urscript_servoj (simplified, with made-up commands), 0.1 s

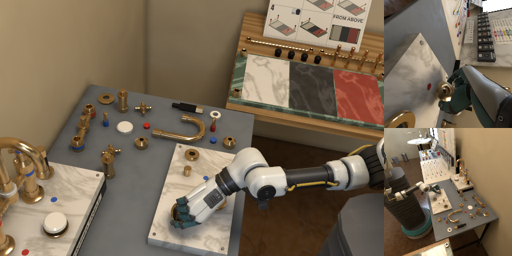R joints -19 20 113 29 -38 -70, 407 -305 61, 58 -36 -73, 53 85 0, 32, tips 15 13 124, 15 78 125, 6 43 64, -10 41 57, -22 41 52. Torso joints 453. Base. Camera 504 299 938, -12 -72 -69, -99 9 8
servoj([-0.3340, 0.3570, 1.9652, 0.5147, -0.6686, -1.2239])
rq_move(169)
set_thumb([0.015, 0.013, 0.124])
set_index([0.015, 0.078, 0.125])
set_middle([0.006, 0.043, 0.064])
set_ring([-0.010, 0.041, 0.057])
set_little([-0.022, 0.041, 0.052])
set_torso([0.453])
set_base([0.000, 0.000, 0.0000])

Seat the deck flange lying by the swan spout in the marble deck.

servoj([-0.3123, 0.4128, 1.9930, 0.5763, -0.7691, -1.1418])
rq_move(207)
set_thumb([0.015, 0.027, 0.122])
set_index([0.016, 0.064, 0.123])
set_little([-0.021, 0.041, 0.051])
set_base([0.000, 0.000, 0.0001])
